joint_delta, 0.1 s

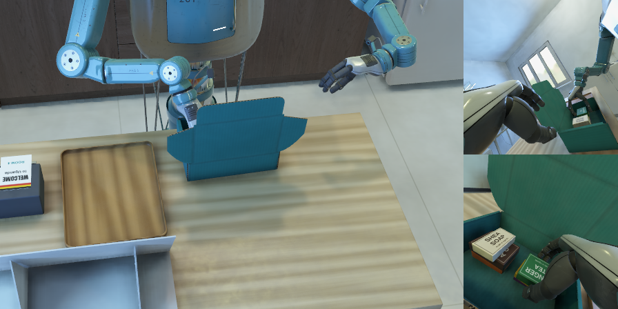R joints 35 27 -57 113 13 -74 71, 452 -42 851, 0 31 -95, 100 -1 -1, 64, tips 16 7 125, 22 86 126, 4 86 126. L joints 25 57 -16 87 137 -70 -68, 456 275 1008, 4 -71 -71, -38 64 -67, 47, tips 15 -15 125, 21 -78 126, 4 -78 125. Torso joints 325. Base. Camera 1735 -355 2222, -66 19 -73, 23 97 5

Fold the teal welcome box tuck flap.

R533505512544537446505498t500501500i500499500m500499500 L500501501501500500501499t500500500i500500500 B500500500
